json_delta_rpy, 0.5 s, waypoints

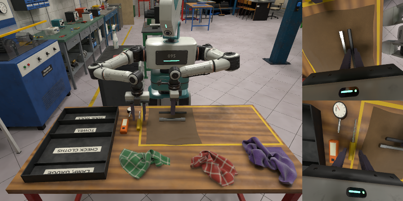R 436 -204 874, 0 0 -100, 0 100 0, 49. L 366 -1 864, 0 0 -100, -100 2 0, 13. Base. Camera 1299 -106 1535, -85 -2 -53, -1 100 -2

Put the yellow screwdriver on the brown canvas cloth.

{"right": {"position": {"x": 0.1, "y": -2.0, "z": -34.7}, "rotation": {"roll": 0.0, "pitch": 0.0, "yaw": -0.2}, "grip": 0.35}, "left": {"position": {"x": 0.0, "y": -4.1, "z": -26.8}, "rotation": {"roll": 0.0, "pitch": 0.2, "yaw": 0.8}, "grip": 0.00}, "base": {"forward": 0.0, "left": -0.2, "turn_left": 0.0}}
